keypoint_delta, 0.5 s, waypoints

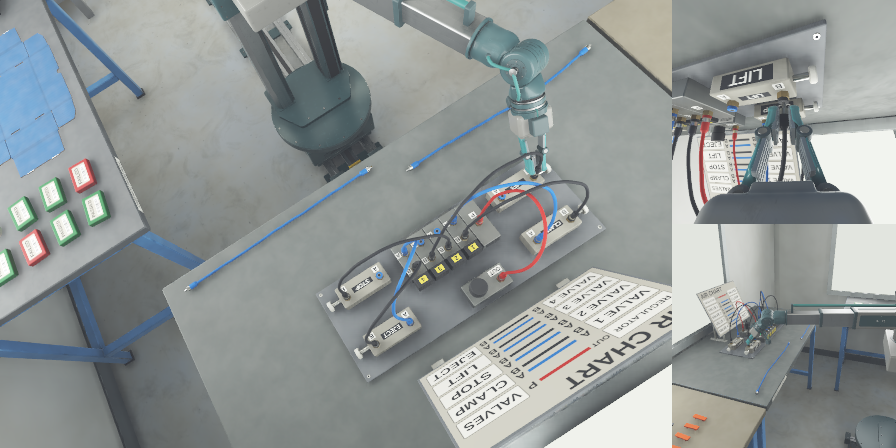R 254 981 441, 17 79 -59, 96 -1 28, 12. Base. Camera 1066, -18 93 32, 98 19 0

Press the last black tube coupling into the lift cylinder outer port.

R500520498505500501495500499 B500500500
